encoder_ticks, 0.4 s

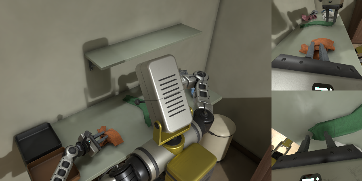R joints 98 54 -90 134 -87 93 24, 322 -181 32, 6 -4 -100, 82 -56 7, 48. L joints 45 72 -58 124 136 -32 87, 380 102 60, 20 -94 -28, -91 -8 -40, 17. Torso joints 222. Base. Camera -303 468 917, 61 -52 -60, -65 -76 0
3160,2665,1020,3571,1063,3103,2318,48,2555,2867,1389,3458,3594,1686,3040,17,222,0,0,2048

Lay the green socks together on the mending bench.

3162,2660,1024,3580,1072,3105,2331,48,2555,2867,1389,3458,3594,1686,3040,17,222,0,0,2048
